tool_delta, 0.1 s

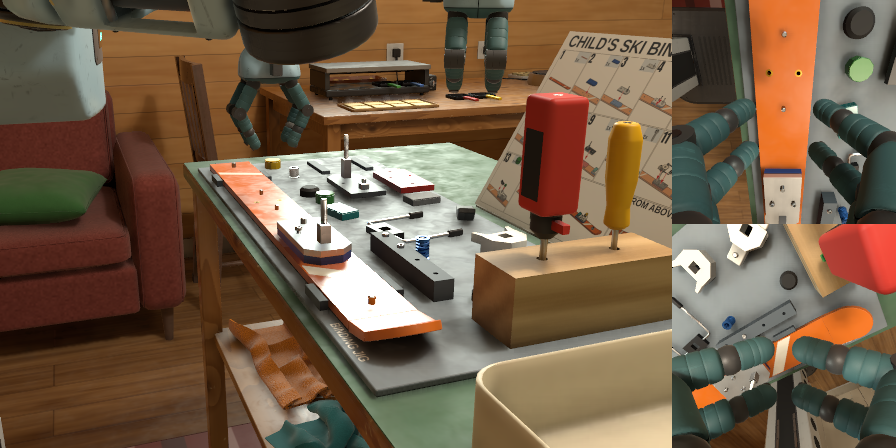R 136 99 728, 0 100 1, -18 1 -98, 10, tips 19 -13 109, 19 13 109, -19 13 109, -19 -13 109. L -95 197 1044, 0 100 0, 94 0 34, 40, tips 19 28 131, 19 -28 131, -19 -28 131, -19 28 131. Base. Camera 1140, 0 30 95, 100 0 0

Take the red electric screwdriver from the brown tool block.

R557546465499501522500i500500500m500501500r500500500 L500500500t500499500i500500500m500500500r500500500 B500500500
